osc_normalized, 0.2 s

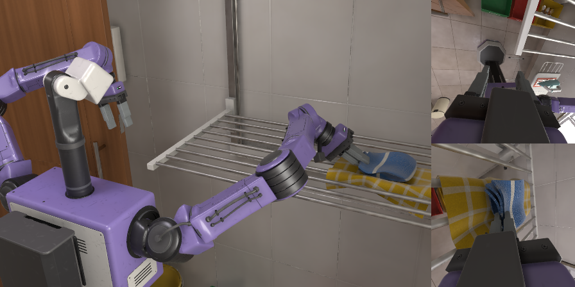R 604 -533 1195, 31 -74 -60, 0 -63 77, 9. L 383 152 1285, 0 -26 -97, 0 -97 26, 60. Camera -668 -828 1847, 78 47 -42, 50 -86 -5

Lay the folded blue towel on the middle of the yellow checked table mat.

[0.000, 0.057, 0.006, 0.000, 0.000, 0.000, 0.86, 0.000, 0.000, 0.000, 0.000, 0.000, 0.000, -0.28]
